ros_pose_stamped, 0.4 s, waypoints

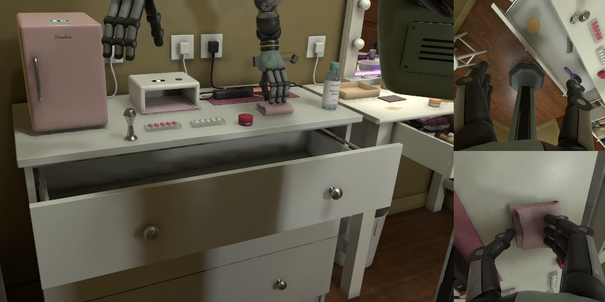R 435 -591 232, -18 17 -97, -66 71 25, 49, tips 0 -34 145, 23 32 147, 0 32 146, -23 32 147. L 561 -3 473, 0 0 -100, 0 -100 0, 126, tips 0 76 145, 23 -74 147, 0 -74 147, -23 -74 147. Camera 116 753 624, 30 -87 -39, -94 -34 4
right_pose: {position: {x: 0.4349, y: -0.5905, z: 0.2322}, orientation: {x: 0.363, y: -0.923, z: -0.114, w: 0.053}}
right_gripper: {position: 0.0492}
right_thumb: {thumb_x: 0.0000, thumb_y: -0.0345, thumb_z: 0.1452}
right_index: {index_x: 0.0230, index_y: 0.0323, index_z: 0.1466}
right_middle: {middle_x: 0.0000, middle_y: 0.0324, middle_z: 0.1464}
right_ring: {ring_x: -0.0230, ring_y: 0.0322, ring_z: 0.1469}
left_pose: {position: {x: 0.5609, y: -0.0034, z: 0.4729}, orientation: {x: -1.000, y: 0.000, z: 0.001, w: 0.001}}
left_gripper: {position: 0.1261}
left_thumb: {thumb_x: 0.0000, thumb_y: 0.0757, thumb_z: 0.1449}
left_index: {index_x: 0.0230, index_y: -0.0741, index_z: 0.1465}
left_middle: {middle_x: 0.0000, middle_y: -0.0740, middle_z: 0.1465}
left_ring: {ring_x: -0.0230, ring_y: -0.0740, ring_z: 0.1465}

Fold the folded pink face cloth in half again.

right_pose: {position: {x: 0.4177, y: -0.5751, z: 0.2619}, orientation: {x: 0.365, y: -0.931, z: -0.011, w: 0.010}}
right_gripper: {position: 0.0490}
right_thumb: {thumb_x: 0.0000, thumb_y: -0.0348, thumb_z: 0.1452}
right_index: {index_x: 0.0230, index_y: 0.0319, index_z: 0.1465}
right_middle: {middle_x: 0.0000, middle_y: 0.0325, middle_z: 0.1463}
right_ring: {ring_x: -0.0230, ring_y: 0.0318, ring_z: 0.1468}
left_pose: {position: {x: 0.5601, y: -0.0032, z: 0.4731}, orientation: {x: -1.000, y: 0.000, z: 0.001, w: 0.001}}
